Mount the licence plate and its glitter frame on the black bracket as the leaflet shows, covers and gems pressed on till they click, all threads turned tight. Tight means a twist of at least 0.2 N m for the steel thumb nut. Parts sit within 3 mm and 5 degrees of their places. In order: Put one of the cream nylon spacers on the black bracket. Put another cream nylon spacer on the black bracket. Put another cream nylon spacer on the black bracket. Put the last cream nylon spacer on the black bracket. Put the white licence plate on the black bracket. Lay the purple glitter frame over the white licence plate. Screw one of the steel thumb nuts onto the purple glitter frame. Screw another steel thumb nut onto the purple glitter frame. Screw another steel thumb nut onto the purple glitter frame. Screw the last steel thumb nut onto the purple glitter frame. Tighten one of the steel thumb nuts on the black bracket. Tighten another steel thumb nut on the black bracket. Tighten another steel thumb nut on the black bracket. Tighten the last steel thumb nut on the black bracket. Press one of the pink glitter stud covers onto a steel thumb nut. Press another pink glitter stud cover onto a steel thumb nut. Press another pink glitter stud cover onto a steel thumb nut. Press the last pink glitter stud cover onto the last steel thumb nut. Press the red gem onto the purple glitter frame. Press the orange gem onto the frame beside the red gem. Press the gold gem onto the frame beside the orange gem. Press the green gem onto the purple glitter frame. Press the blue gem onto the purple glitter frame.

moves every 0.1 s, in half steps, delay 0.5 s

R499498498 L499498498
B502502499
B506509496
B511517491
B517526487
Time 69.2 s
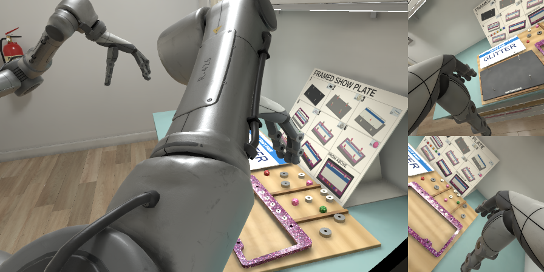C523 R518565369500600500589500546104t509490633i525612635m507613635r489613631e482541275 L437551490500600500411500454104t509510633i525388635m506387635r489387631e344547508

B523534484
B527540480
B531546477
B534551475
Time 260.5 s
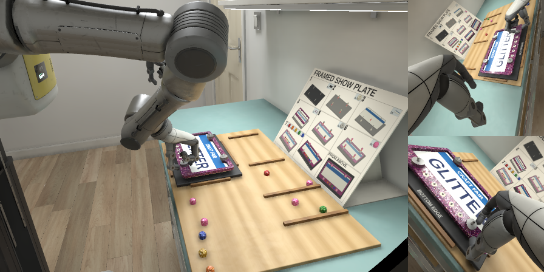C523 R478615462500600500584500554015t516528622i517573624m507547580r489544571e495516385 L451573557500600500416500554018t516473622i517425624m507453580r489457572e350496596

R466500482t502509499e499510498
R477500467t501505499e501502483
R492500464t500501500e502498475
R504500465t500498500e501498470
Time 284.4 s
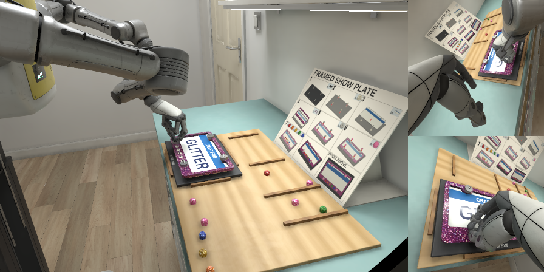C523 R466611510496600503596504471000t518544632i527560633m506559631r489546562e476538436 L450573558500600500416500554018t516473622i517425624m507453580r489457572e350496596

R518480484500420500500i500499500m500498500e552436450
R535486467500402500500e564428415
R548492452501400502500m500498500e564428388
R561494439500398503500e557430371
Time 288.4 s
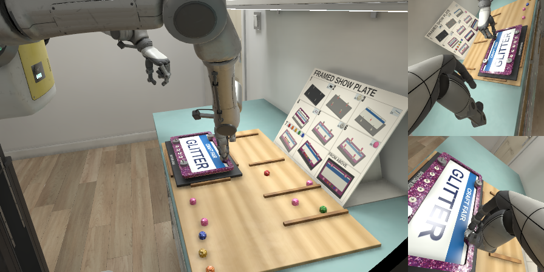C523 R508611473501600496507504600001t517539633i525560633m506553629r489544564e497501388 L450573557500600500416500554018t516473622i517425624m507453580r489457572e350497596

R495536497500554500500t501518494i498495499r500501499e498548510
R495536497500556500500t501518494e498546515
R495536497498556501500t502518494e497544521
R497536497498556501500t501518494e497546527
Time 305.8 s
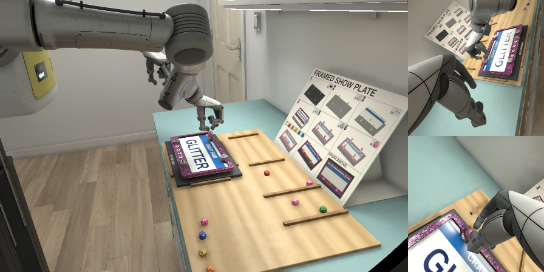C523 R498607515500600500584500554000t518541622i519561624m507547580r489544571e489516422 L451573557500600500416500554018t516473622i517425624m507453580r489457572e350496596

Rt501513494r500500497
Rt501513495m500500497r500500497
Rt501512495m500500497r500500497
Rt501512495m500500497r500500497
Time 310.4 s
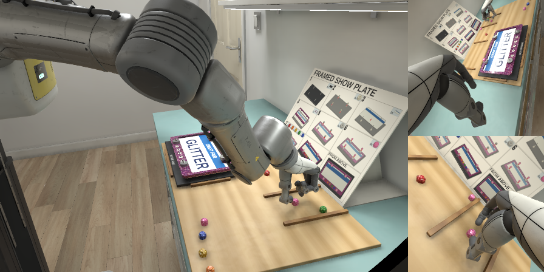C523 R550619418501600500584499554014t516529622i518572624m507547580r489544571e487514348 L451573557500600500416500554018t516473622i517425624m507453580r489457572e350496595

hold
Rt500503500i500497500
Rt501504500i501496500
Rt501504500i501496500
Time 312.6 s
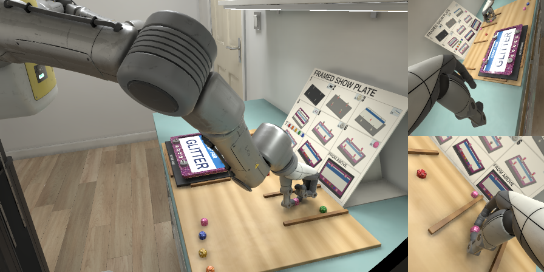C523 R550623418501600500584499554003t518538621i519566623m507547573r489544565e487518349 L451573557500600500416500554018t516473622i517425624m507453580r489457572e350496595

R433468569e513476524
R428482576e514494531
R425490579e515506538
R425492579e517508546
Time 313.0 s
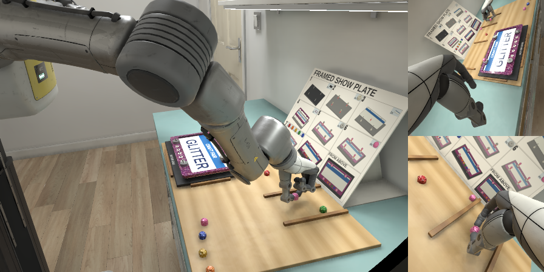C523 R550617419501600500584499554003t518537622i519566623m507547570r489545561e487513348 L451573557500600500416500554018t516473622i517425624m507453580r489457572e350496595

R426494576e517510549
R426492576e516514555
R426492576e516514561
R426492576e515512566
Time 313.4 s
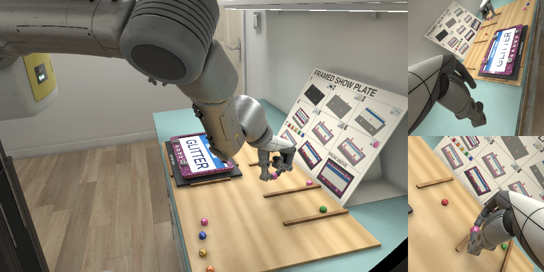C523 R537610433501600501584499554003t518537622i519566623m507548568r489546561e489508351 L451573557500600500416500554018t516473622i517425624m507453580r489457572e350496595

R426494576e514516573
R427492577e511518576
R427492577e508518578
R426492576e504516584
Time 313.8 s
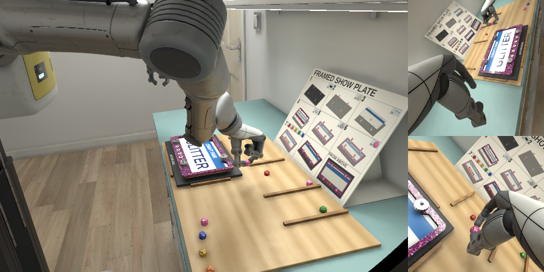C523 R521608450501600501584499554004t518537622i519566623m507548568r489546561e492510361 L451573557500600500416500554018t516473622i517425624m507453580r489457572e350496595

R424492577e500518588
R426492576e496518589
R426492576e491518590
R426490576e485518593
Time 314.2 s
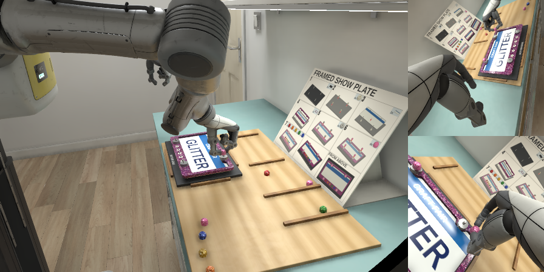C523 R505607467501600501584499554003t518537622i519566623m507548568r489546561e495513375 L451573557500600500416500554018t516473622i517425624m507453580r489457572e350496595

R426490576e480516595
R426492576e474518595
R438498565e472522580
R453510547e475524559
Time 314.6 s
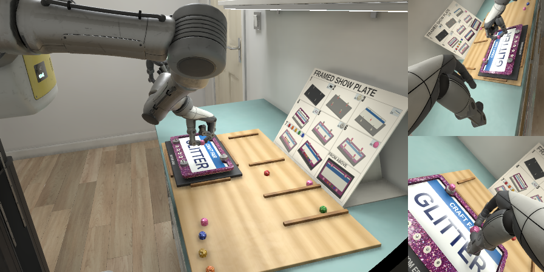C523 R489606484501600501584499554003t518537622i519566623m507548568r489546561e495517394 L451573557500600500416500554018t516473622i517425624m507453580r489457572e350496595

R471514525
R488508508
hold
hold
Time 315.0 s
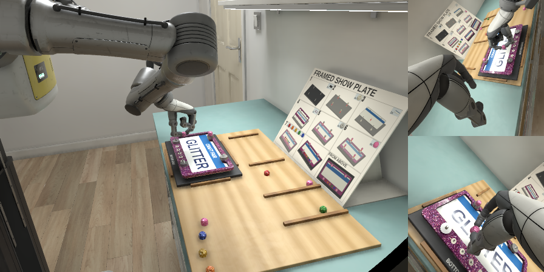C523 R473604501501600501584499554003t518537622i519566623m507548568r489546561e491521414 L451573557500600500416500554018t516473622i517425624m507453580r489457572e350496595

hold
R497506497
R499514496
R499516496
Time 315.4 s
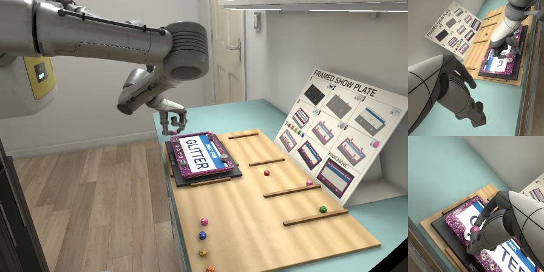C523 R466606508501600500584499554003t518537622i519566623m507548568r489546561e487525422 L451573557500600500416500554018t516473622i517425624m507453580r489457572e350496595

R500512497
R499508498
R499506498
R497506497
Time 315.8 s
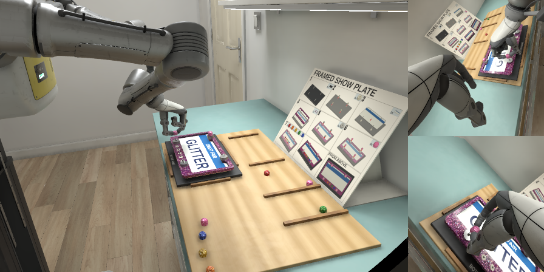C523 R466607508501600501584499554003t518537622i519566623m507548568r489546561e487525422 L451573557500600500416500554018t516473622i517425624m507453580r489457572e350496595

R499506496
hold
hold
hold
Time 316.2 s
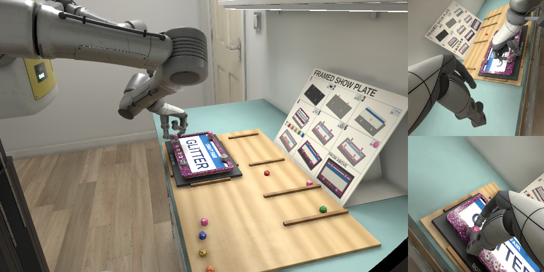C523 R467610508501600501584499554003t518537622i519566623m507548568r489546561e487527422 L451573557500600500416500554018t516473622i517425624m507453580r489457572e350496595

hold
hold
hold
hold
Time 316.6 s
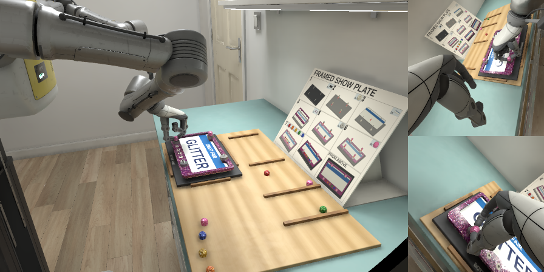C523 R467612508501600501584499554003t518538622i519566623m507548568r489546561e486529422 L451573557500600500416500554018t516473622i517425624m507453580r489457572e350496595

Rt500503499i500497499
Rt500501500i500499500
Rt500499500i500501500
hold
Rt500499500i500501500
Rt500498500
Rt500496500i500503500
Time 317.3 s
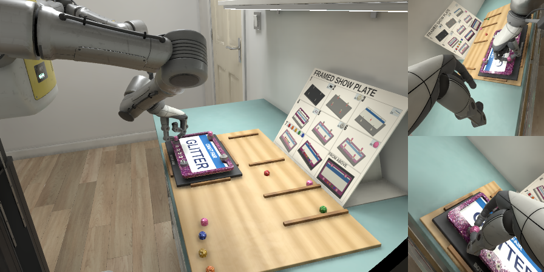C523 R467612508501600501584499554004t518538622i518567623m507548568r489546561e486529422 L451573557500600500416500554018t516473622i517425624m507453580r489457572e350496595

hold
Rt500497500m500500502r500499502
Rt500497500m500499506r500499506
R499496498m500498508r500499506
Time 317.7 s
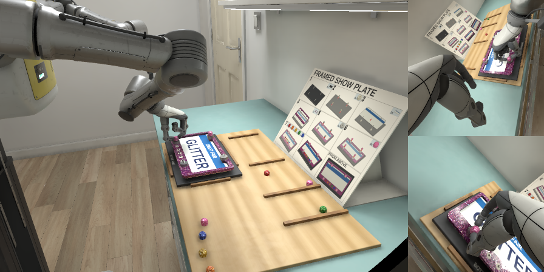C523 R467611508501600501584499554006t517536622i518569624m507548568r489546561e486529422 L451573557500600500416500554018t516473622i517425624m507453580r489457572e350496595

R502492499m500499508r500499506
R502482499m499501506r500499505e503486503
R499472496e505476503
R499474496t501503500i500497500m500501502r500500502
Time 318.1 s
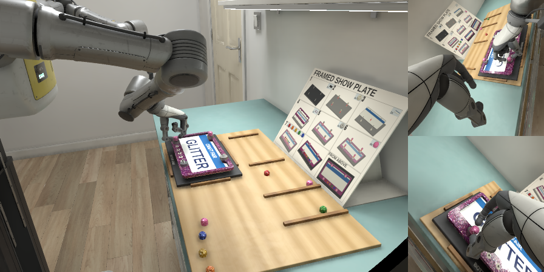C523 R467611508501600501584499554011t517532622i518571624m507548569r489545562e486529422 L451573557500600500416500554018t516473622i517425624m507453580r489457572e350496595

Rt501504500i500495500r500500501
hold
R497502497t500504500i500495500
Rt501504500i501495500
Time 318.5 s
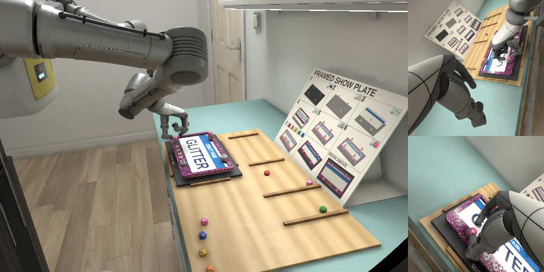C523 R467609508501600501584499554013t516531622i518571624m507547579r489544570e487527421 L451573557500600500416500554018t516473622i517425624m507453580r489457572e350496595

R499502498498500501500i501495500
Rt501504501i501495500
R499500498t500504501i500495500
R497504497t501504500i500495500
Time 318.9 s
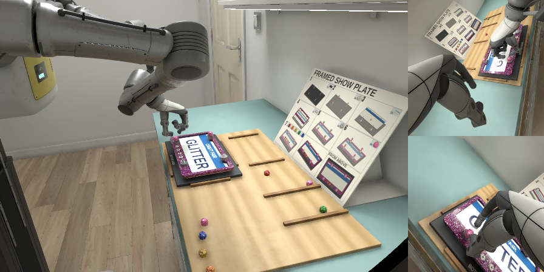C523 R467607508501600501584499554007t517534622i518567624m507547580r489544571e488524421 L451573557500600500416500554018t516473622i517425624m507453580r489457572e350496595

R497510497t501505500i500495500
R499512498t500501500i500499500
R497516497t501504498i501496498m500500499r500500499
R496518495t501509496i502491496m500500497r500500497
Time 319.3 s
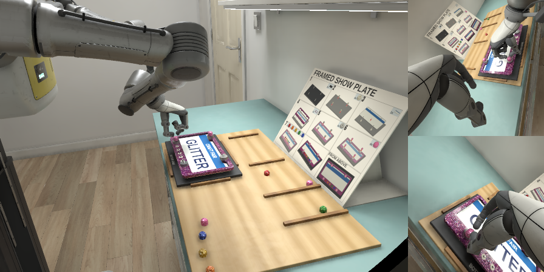C523 R467607508500600500584500554000t518539622i519561624m507547580r489544571e487525422 L451573557500600500416500554018t516473622i517425624m507453580r489457572e350496595

Rt502514494i503486493m500500496
Rt501513495r500500497
Rt501513495m500500497r500500497
Rt501513495m500500497r500500497
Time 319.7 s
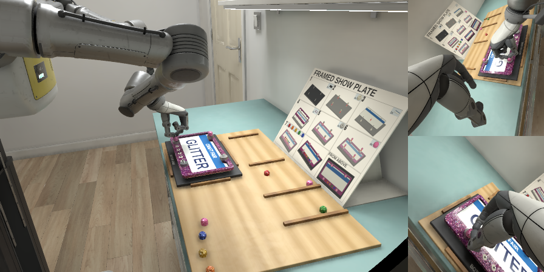C523 R467609508500600500584500554000t518543622i520557623m507547580r489544571e487526422 L450573557500600500416500554018t516473622i517425624m507453580r489457572e350496595

R495500488t501510496i502490495
R497478476t499500499i500500499m500500502r500500502
R506468452t498488501i499512501m499501504r500500505e519472464
R516476422t498484501i498516501r500500506e525472438
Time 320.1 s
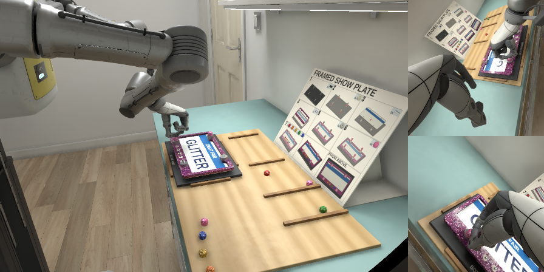C523 R468609508500600501584499554000t519545621i520556622m507547576r489544567e487526421 L451573557500600500416500554018t516473622i517425624m507453580r489457572e350496595

R521492402i498513502m500500502e525484417
R521502397m500500502e520492411
R524506397e516492406 Le498510501
R522508398m500500502e510490406
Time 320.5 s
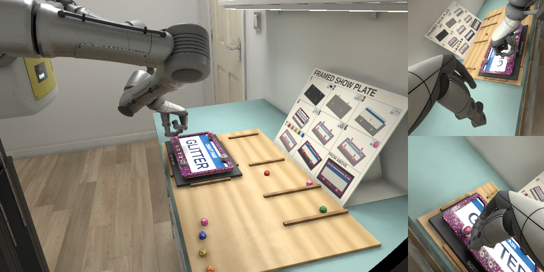C523 R467606505500600500584500554000t519544621i520557622m507547575r489544567e488525420 L451573558500600500416500554018t516473622i517425624m507453580r489457572e350496595

R522508398m500499501e505490403
R522506398m500499501e499488402
R521506397e494486399
R521506397500500500500e488482399
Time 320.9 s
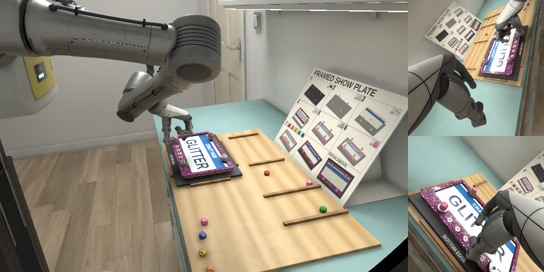C523 R472605485500600501584500554015t516529622i518572624m507548579r489544572e493521403 L451573557500600500416500554018t516473622i517425624m507453580r489457572e350496595

R522506398e481482397
R522506398e474480395
R521506399e468478400
R522506398e463472400
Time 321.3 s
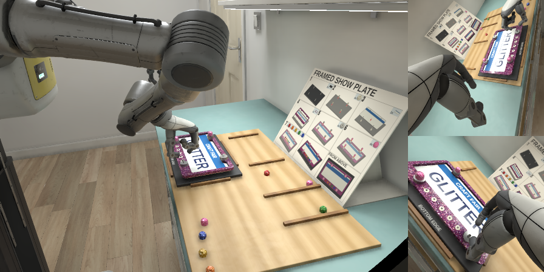C523 R477607463500600500584500554015t516529622i518572624m507547580r489544572e495519381 L451573557500600500416500554018t516473622i517425624m507453580r489457572e350497596

R521508397e457472405
R522508398e451472407
R522508398e444474408
R522508398e431486406
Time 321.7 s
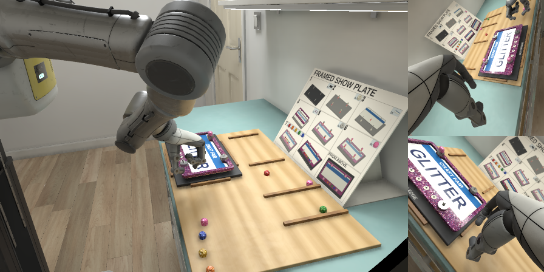C523 R483608441500600500584499554015t516529622i518572624m507547580r489544572e491515358 L451573557500600500416500554018t516473622i517425624m507453580r489457572e350497595

R517518413
R512534441
R508534469
R504516489
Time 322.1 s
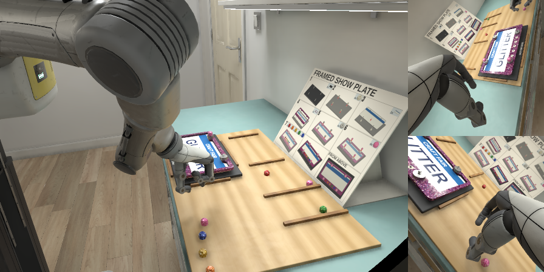C523 R488610419500600500584499554015t516529622i518572624m507547580r489544572e481510336 L451573557500600500416500554018t516473622i517425624m507453580r489457572e350497595

hold
hold
hold
hold
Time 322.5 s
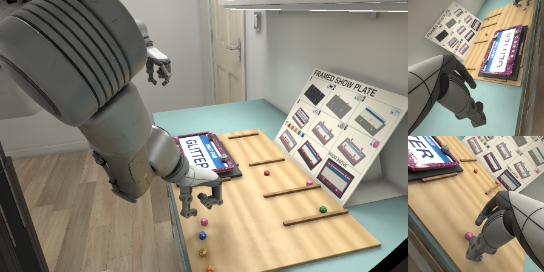C523 R491615403500600500584500554015t516529622i518572624m507547580r489544572e470509321 L450573557500600500416500554018t516473622i517425624m507453580r489457572e350497595

R497500500
R498500501
R498500501502500499500
hold
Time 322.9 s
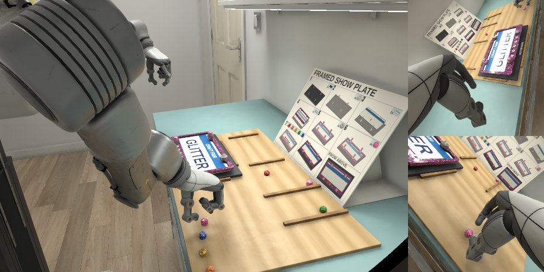C523 R492616403500600500584500554015t516529622i518572624m507547580r489544572e469510320 L451573557500600500416500554018t516473622i517425624m507453580r489457572e350497596

hold
hold
R500510500
R503522500
R503526500
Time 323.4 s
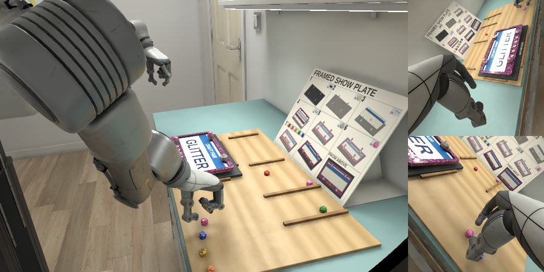C523 R492616403500600501584499554015t516529622i518572624m507547580r489544572e469511320 L451573557500600500416500554018t516473622i517425624m507453580r489457572e350497595

R500522500
R497516500
R497508500e507504508
R499502498
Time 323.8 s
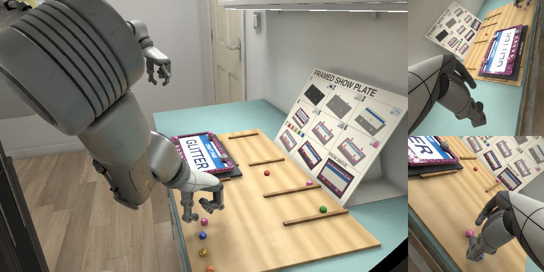C523 R492617403501600501584499554015t516529622i518572624m507547580r489544572e469512321 L451573557500600500416500554018t516473622i517425624m507453580r489457572e350497595

R499502498i500501500
hold
Rt500501501i500499501
Rt500504501i500496501
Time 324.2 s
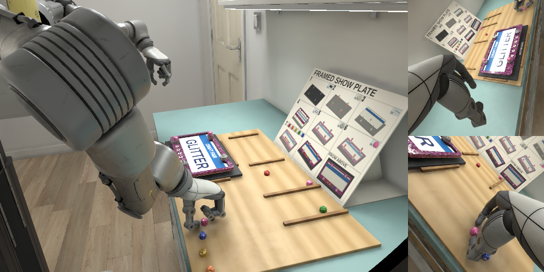C523 R492622403500600501584499554015t516529622i518572624m507547580r489544572e469516322 L451573557500600500416500554018t516473622i517425624m507453580r489457572e350497595

hold
Rt501505500i501495500
Rt501506500i501494500
Rt501506500
Rt501506500i501494500
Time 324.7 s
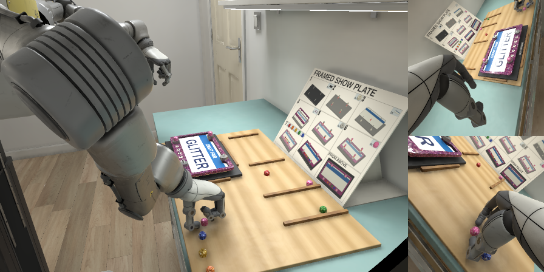C523 R492623403501600501584499554014t516529622i518571623m507547580r489544572e470516322 L451573557500600500416500554018t516473622i517425624m507453580r489457572e350497595

Rt500501500i500497500
Rt500503498i500496498r500500499
Rt500506497i501493496m500500497r500500497
Rt501507497i502491496
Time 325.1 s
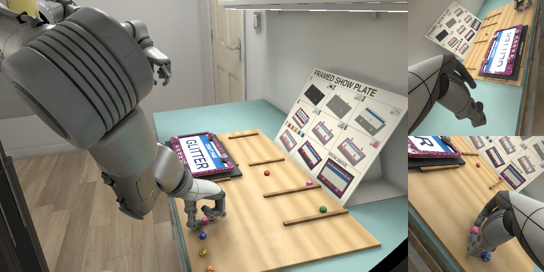C523 R493622404501600501584499554006t517535623i518569624m507547580r489544572e470515322 L451573557500600500416500554018t516473622i517425624m507453580r489457572e350497596

Rt500506498m500500496r500500497
Rt500506498i501493498m500500497r500500497
Rt500506498m500500497r500500497
Rt500506498m500500497r500500497
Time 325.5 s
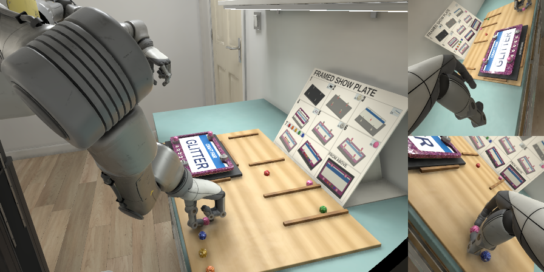C523 R492622404501600501584499554004t518538622i518568624m507547580r489544571e470515322 L451573557500600500416500554018t516473622i517425624m507453580r489457572e350497596

R497500497
R497494497t500506499m500500497r500501497
R499484498
R501464504t500506498m500500497r500501497
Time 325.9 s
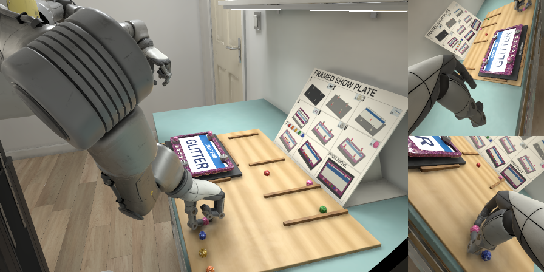C523 R492623404501600501584499554003t518538622i519567623m507547575r489544567e470516322 L451573557500600500416500554018t516473622i517425624m507453580r489457572e350497595

R503448516
R508446546t500507498m500501498r500501498e532468533
R515456575
R518470590
